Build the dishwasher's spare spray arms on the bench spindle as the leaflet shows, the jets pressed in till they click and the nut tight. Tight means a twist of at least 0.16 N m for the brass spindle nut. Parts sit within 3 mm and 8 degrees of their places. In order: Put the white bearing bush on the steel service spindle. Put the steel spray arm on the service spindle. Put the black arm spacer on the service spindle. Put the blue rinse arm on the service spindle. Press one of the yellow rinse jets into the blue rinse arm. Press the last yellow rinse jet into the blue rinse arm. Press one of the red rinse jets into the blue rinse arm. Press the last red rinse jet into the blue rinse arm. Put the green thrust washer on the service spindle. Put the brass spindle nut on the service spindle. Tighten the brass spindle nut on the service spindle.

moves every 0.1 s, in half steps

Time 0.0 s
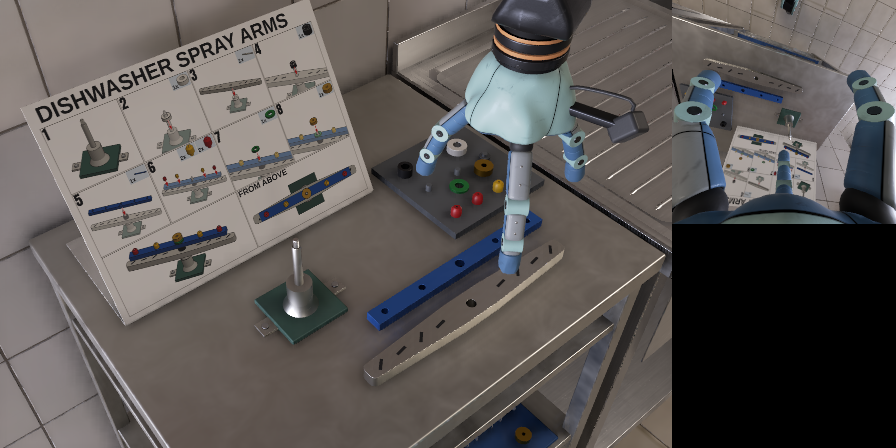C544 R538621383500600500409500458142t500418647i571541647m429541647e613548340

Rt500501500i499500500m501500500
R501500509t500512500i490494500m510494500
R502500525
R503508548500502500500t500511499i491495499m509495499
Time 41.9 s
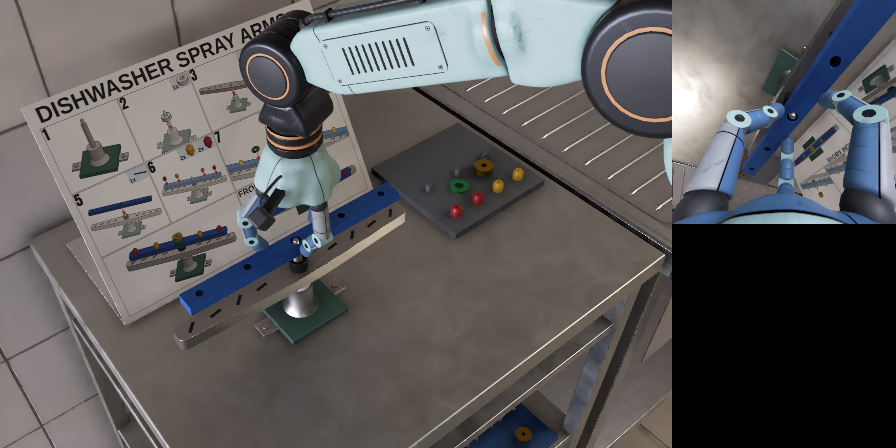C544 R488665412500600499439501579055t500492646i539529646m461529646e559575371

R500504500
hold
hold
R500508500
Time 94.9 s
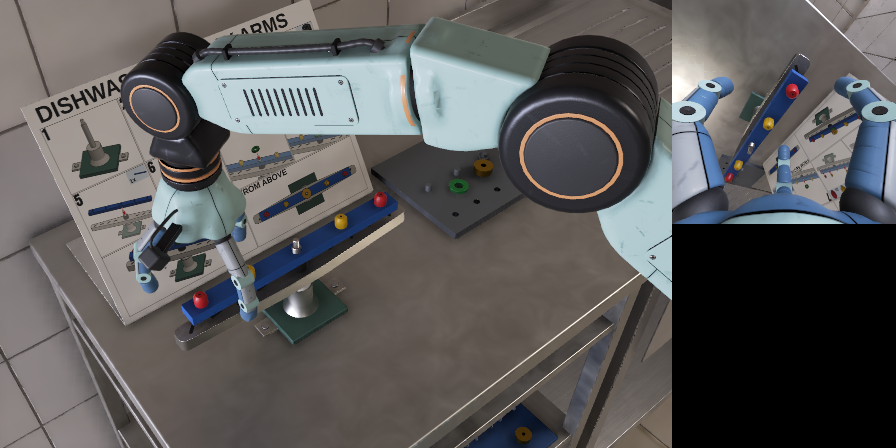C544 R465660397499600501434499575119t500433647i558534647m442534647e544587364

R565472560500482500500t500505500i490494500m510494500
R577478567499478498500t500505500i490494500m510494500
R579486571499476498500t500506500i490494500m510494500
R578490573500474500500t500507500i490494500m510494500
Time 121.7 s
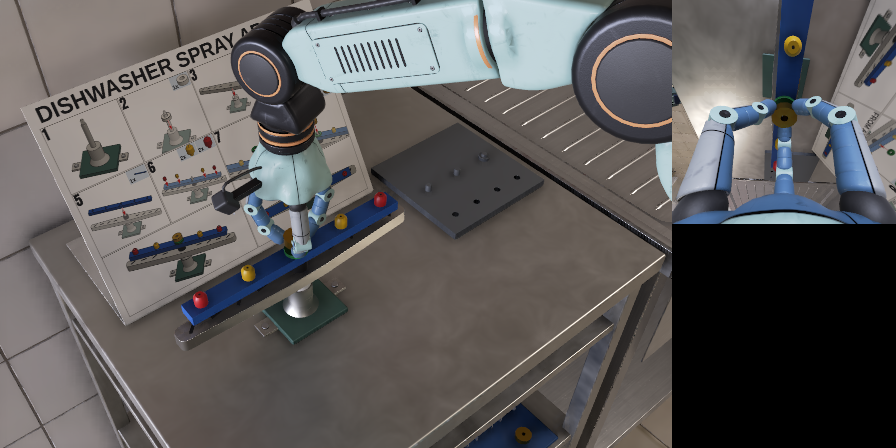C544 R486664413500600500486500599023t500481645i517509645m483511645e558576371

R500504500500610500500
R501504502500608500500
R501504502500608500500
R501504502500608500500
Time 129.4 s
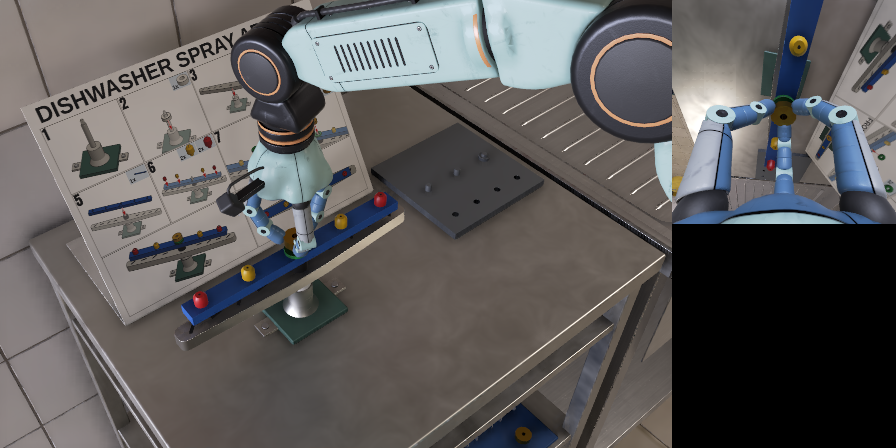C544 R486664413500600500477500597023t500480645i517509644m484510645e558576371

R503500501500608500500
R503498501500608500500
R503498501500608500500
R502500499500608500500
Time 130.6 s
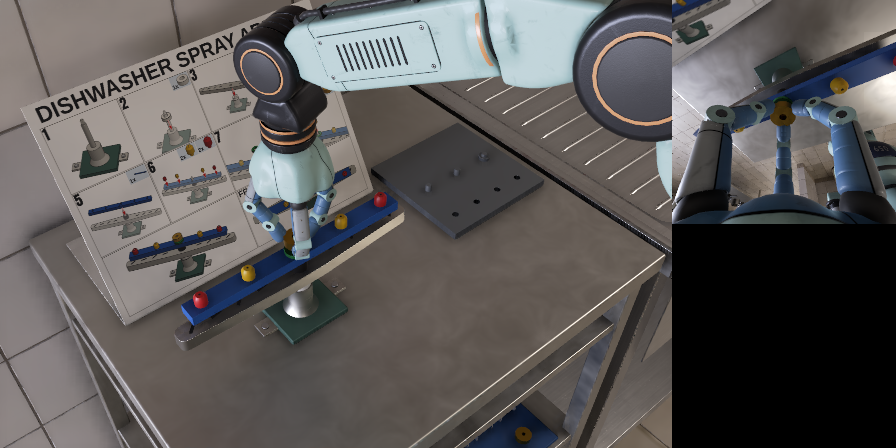C544 R487664414500600500595500469023t500480645i516509644m483509645e558576371

Rt500511495i484494492m515489491
Ri484493492
hold
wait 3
R500498500500498500500t500506498i492496496m509495496
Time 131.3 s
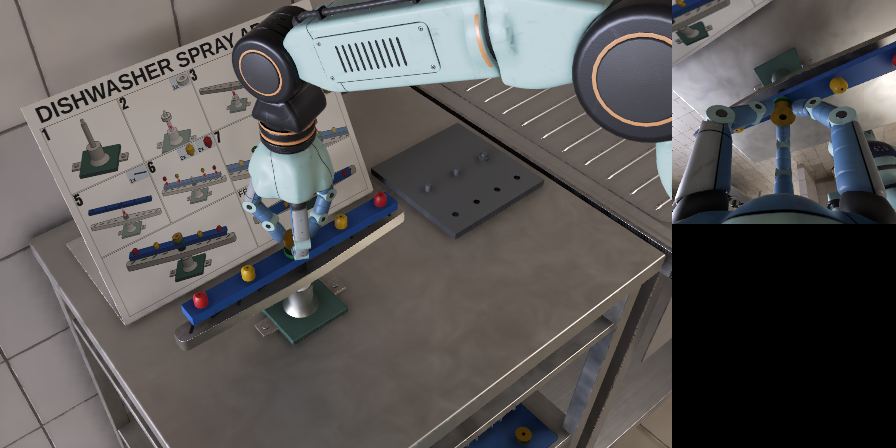C544 R487664414500600500595500470024t500479645i516510645m482509645e558576371

R500496500500496500500t500499500i499500500m501500500
R500498500500494500500t500498500i502501500m498501500
R500498500500490500500t500496500i503502500m497502500
R500498500500478500500i503502500
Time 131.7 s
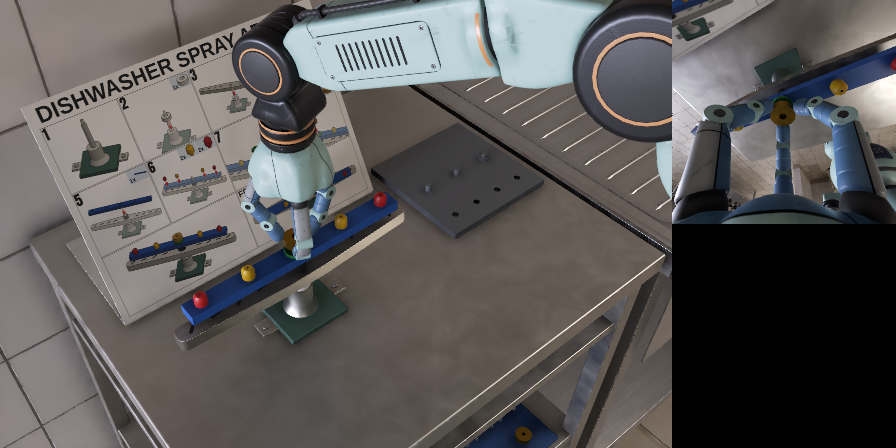C544 R487664414500600500597500475029t500477645i518511645m480510645e558576371

R500500500500464500500i502501500m498501500
R499500498500436500500t500498500i504502500m497502500
R499500498500408500500t500498501i504502501m497502501
R500502500500396500500t500497501i504502501m497502501
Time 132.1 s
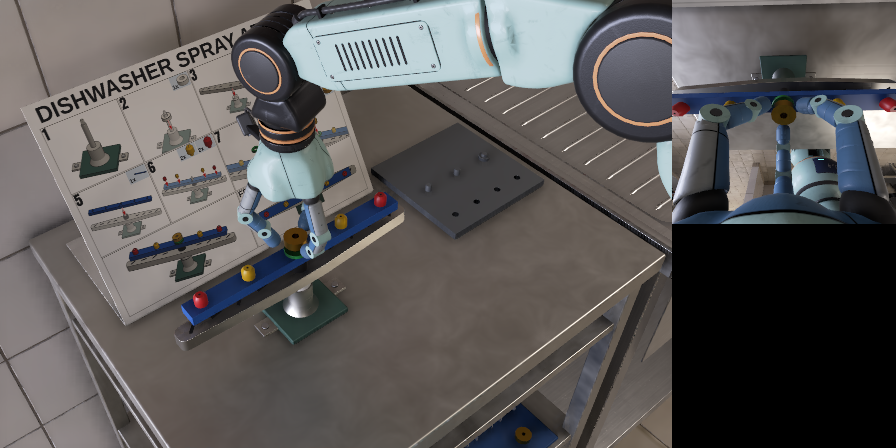C544 R486664413500600500598500521036t500474646i522513645m477512645e558576371

R500502500500394500500i503501501m498502501
R500500500500394500500i502501501
R500500500500394500500
R500500500500394500500
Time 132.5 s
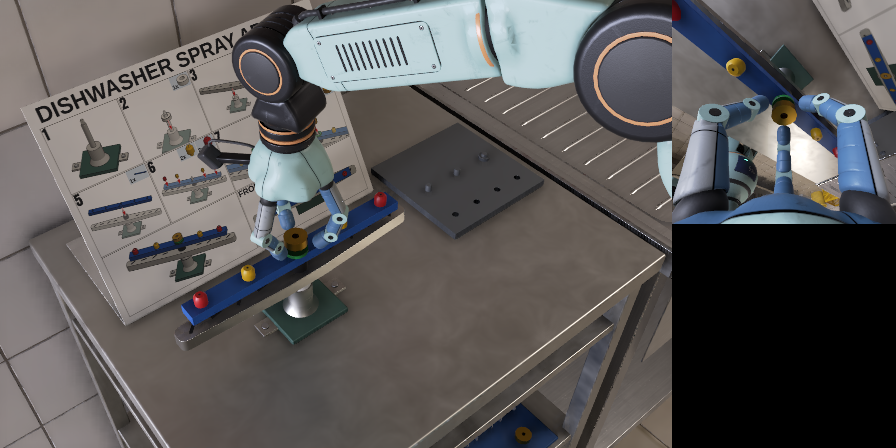C544 R486664413500600500553500585041t500472646i524514646m475514646e558576371

R500500500499394498500t500499500
R500500500499394498500
R498502501500394500500
R500502500500394500500
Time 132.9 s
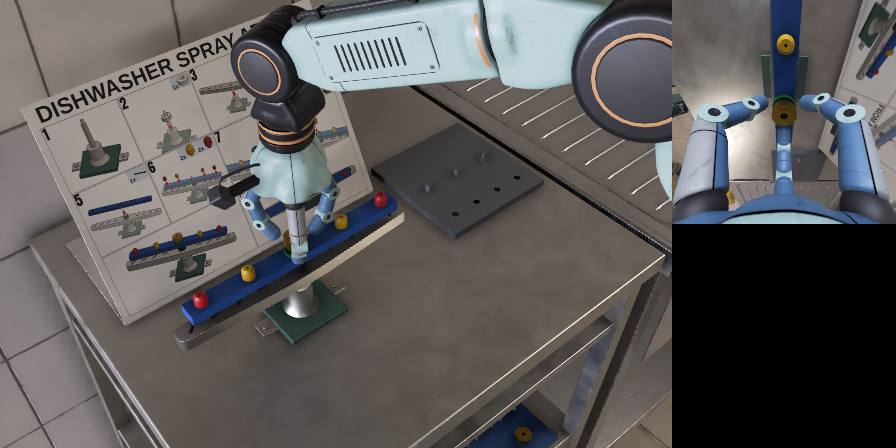C544 R486664413500600500475500597041t500471646i525514647m475514646e558576371

R500500500500394500500
R500498500500394500500
R500498500500394500500
R500500500500394500500
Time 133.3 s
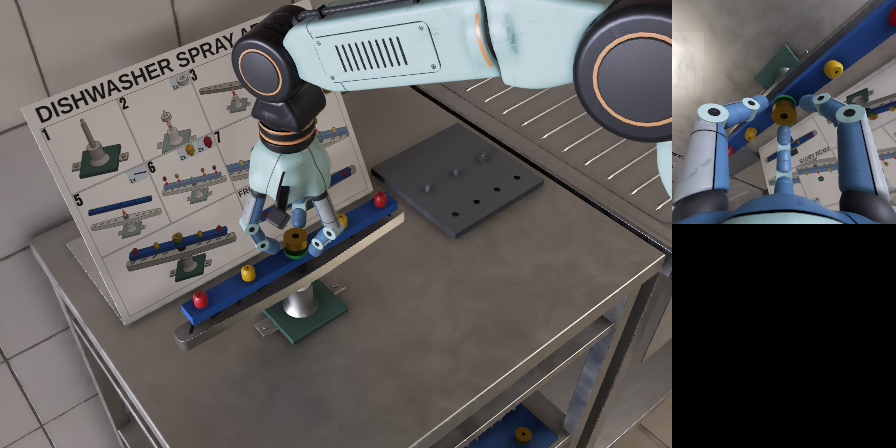C544 R486664413500600500413500549041t500471646i525514647m475514646e558576371

R500500500500394500500
R500500500500394500500
R500500500500394500500
R500500500500394500500
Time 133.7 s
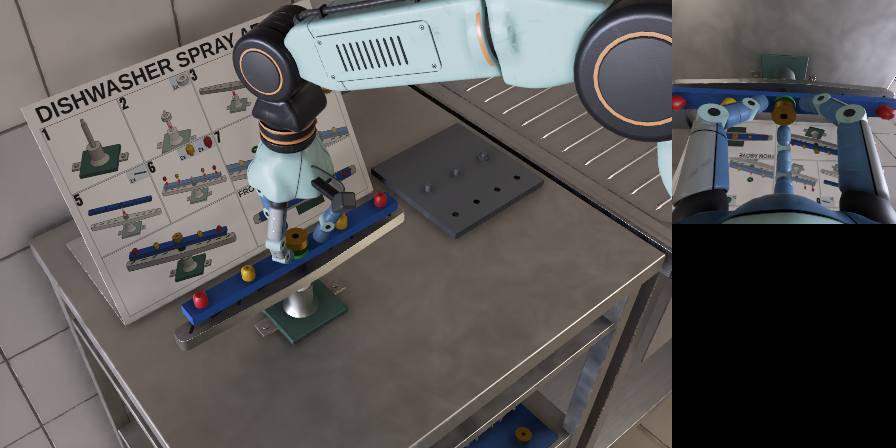C544 R486664413499600500404499471041t500471646i525514647m475514646e558576371

R500498500500394500500
R500500500502394499500
R499500498502394499500
R499500498500394500500
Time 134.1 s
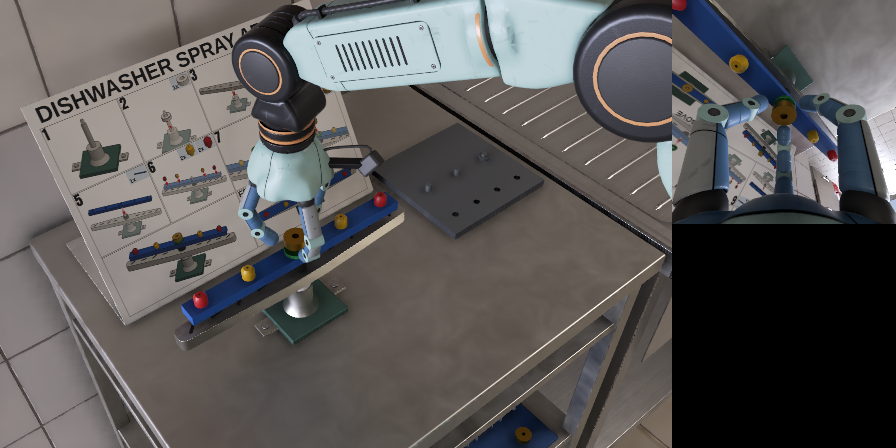C544 R486664413500600500455500411041t500471646i525514647m475514646e558576371

R500500500500394500500
R500500500500396500500
R500500500500394500500
R498500501500394500500
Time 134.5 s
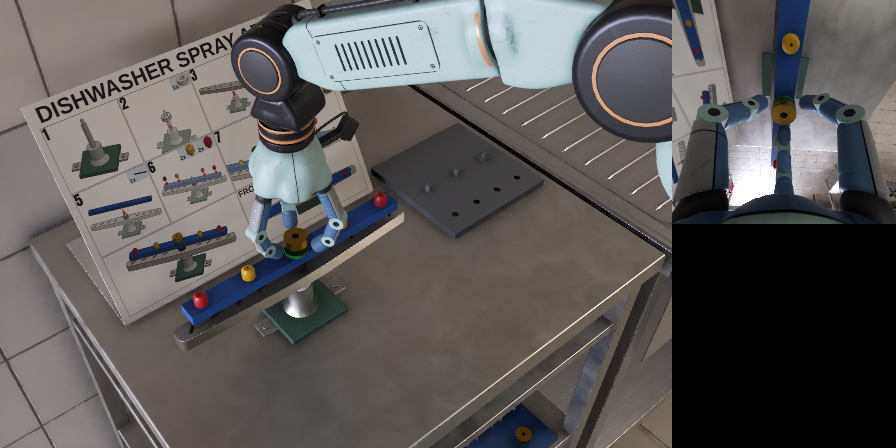C544 R486664413500600500533500406041t500471646i525514647m475514646e558576371

R498500501500402500500
R500500500500438500500
hold
hold
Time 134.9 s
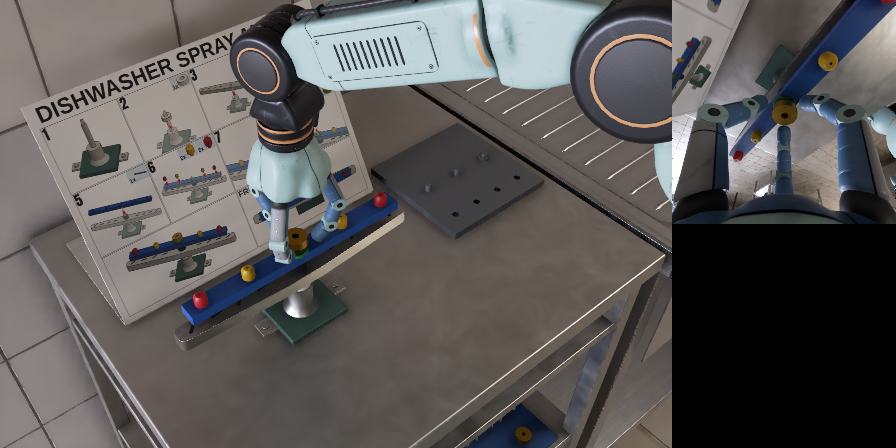C544 R486664413500600500573500431041t500471646i525514647m475514646e558577371

hold
Rt500511500i491495500m509495500
R500502500500504500500t500505499i493496498m507496498
R500502500500508500500t500503500i497498500m503498500
R500502500500510500500t500504500i499499500m504498500
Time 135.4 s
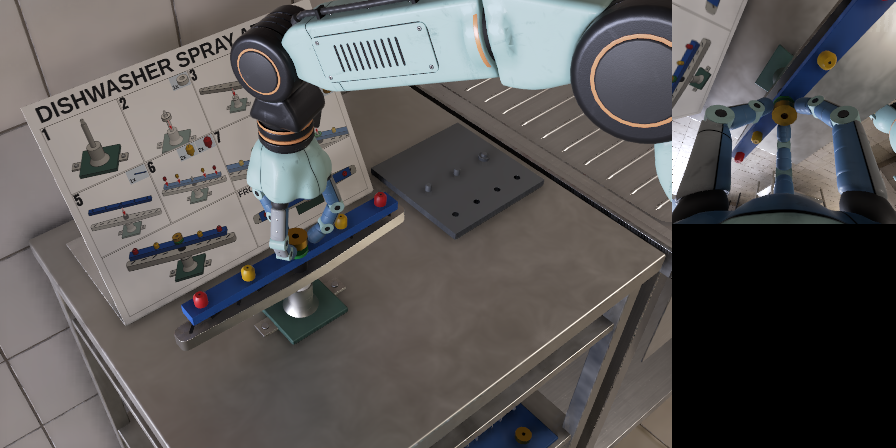C544 R486664413500600500570500429029t500477646i519511646m481511646e558577371

R499500498500516500500t500503501i501500501m502499501
R501498497500530500500t500504500m503498500
R500498500500560500500t500504498i493496497m505497497
R500500500500590500500t500511495i485492493m513492493
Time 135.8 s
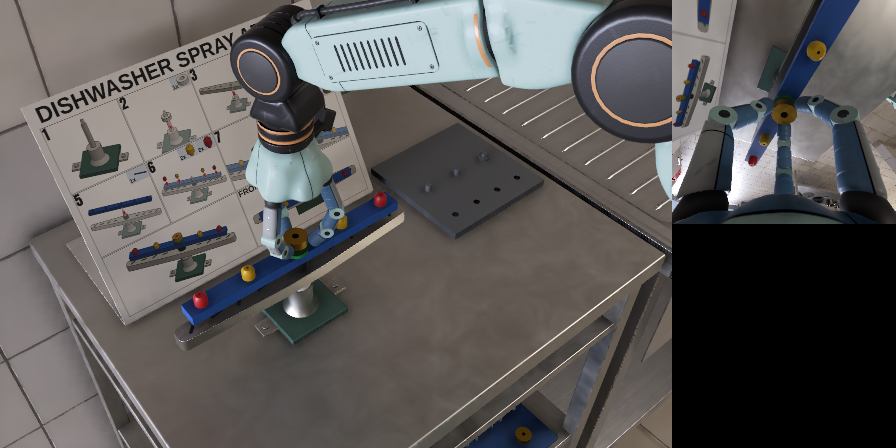C544 R486664413500600500549500413027t500479647i520511647m483510646e558576371

R500500500500604500500t500517491i478488487m519488488
R500498500500606500500t500516492i480489489m518489489
R500498500500606500500
R502498499500608500500t500516492m518489489
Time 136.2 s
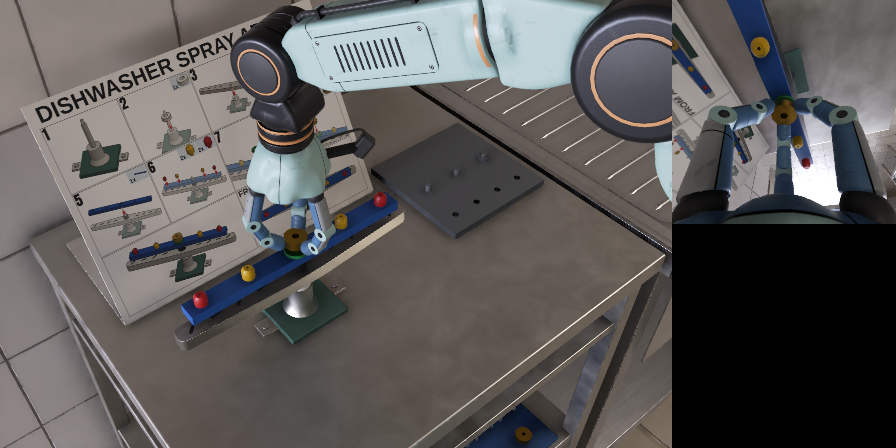C544 R486664413500600500472500404024t500480646i518510646m484509645e558576371

R501498497500606500500i480488489m519489489
R501498497500608500500
R501498497500606500500
R501496497500606500500
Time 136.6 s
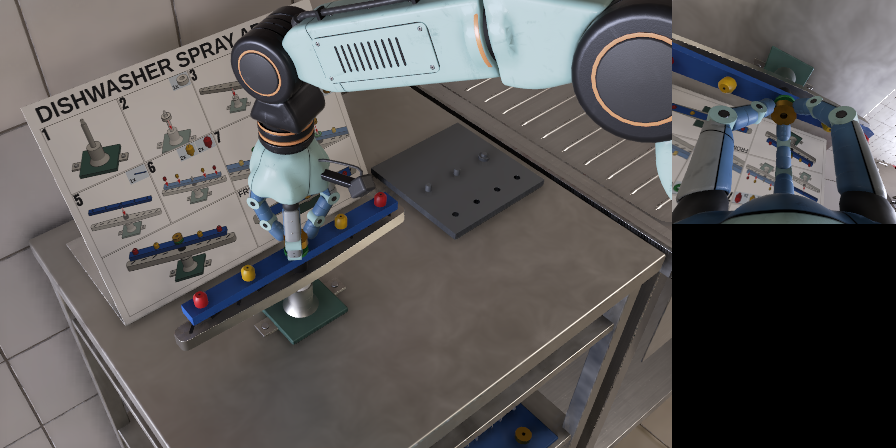C544 R486664413500600500411500454023t500480646i517510646m484509646e558576371

R501496497498608501500
R501498497498606501500
R499498498500606500500i482488490
R498498497500608500500
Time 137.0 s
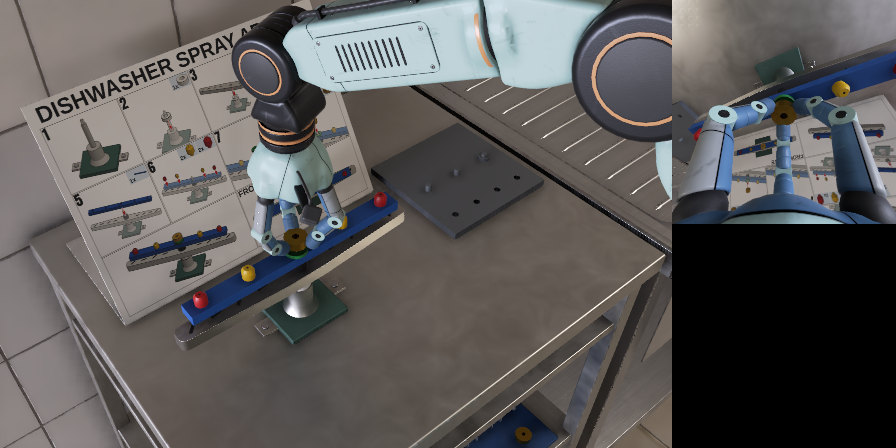C544 R486664414500600500406500533024t500480646i517510646m483509646e558576371

R498498497500606500500
R499498498498606501500
R499500498498606501500
R499500498500606500500i483488490m519490489
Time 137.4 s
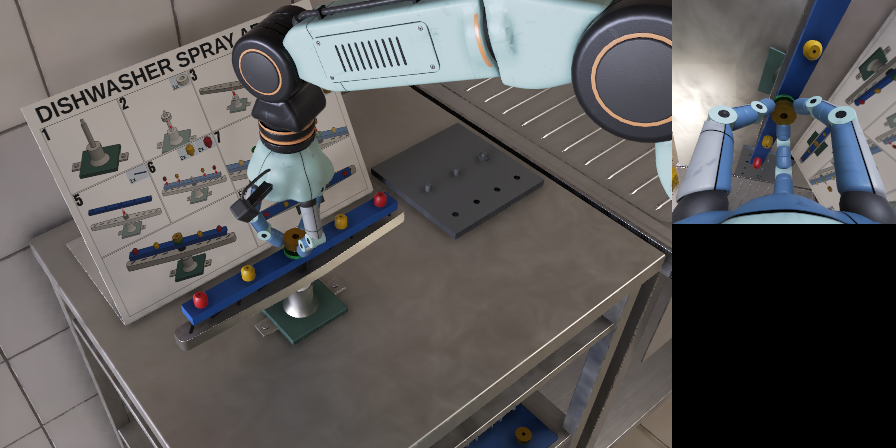C544 R486664414500600500459500591023t500480646i517510646m483509646e558577371

R499500498500606500500
R496498498500608500500
R496498498500608500500
R497498499501606502500
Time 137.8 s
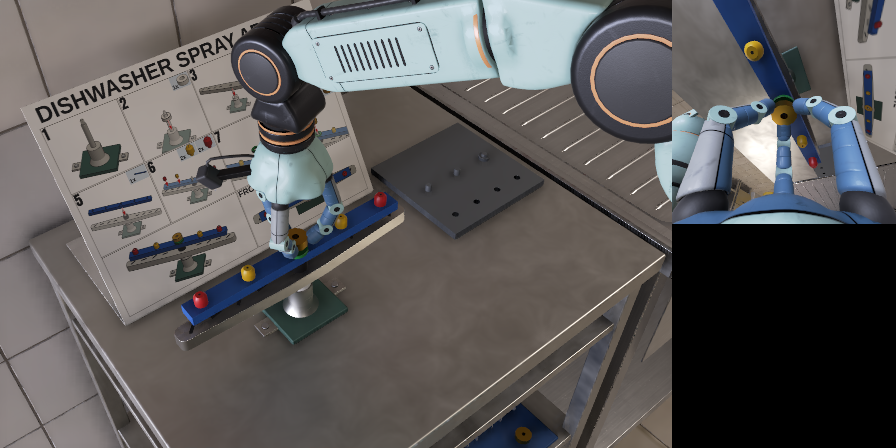C544 R487664413501600500537500593024t500480646i518510646m484509646e558577371

R497498499501606502500
R497498499500606500500
R497498499500608500500i483487490m518488489
R497498499500606500500
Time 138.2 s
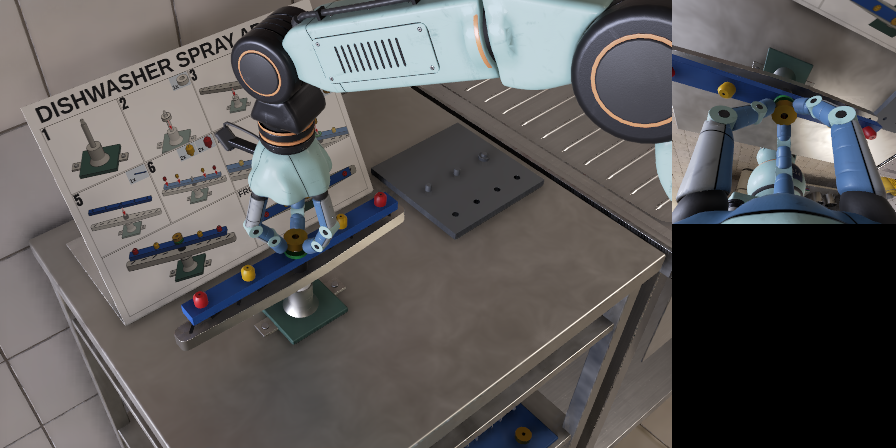C544 R486664413500600500593500537024t500480646i518510646m484509646e558577371

R497498499500606500500
R498498501501600502500
R498498501501562502500
R498498501500522500500
